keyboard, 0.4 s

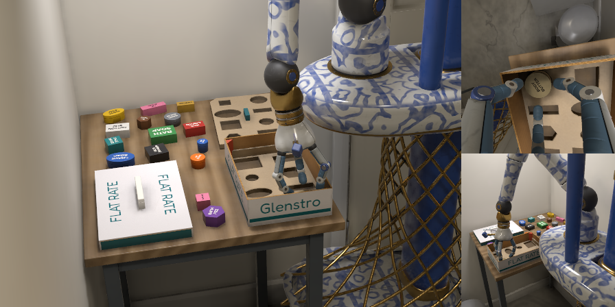R 120 899 1428, 17 97 -16, -86 23 47, 57, tips 0 -36 147, 32 18 147, -31 18 147. Base. Camera 959, -2 50 87, 100 5 0

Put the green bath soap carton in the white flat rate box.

> a5 r32 w6 x1
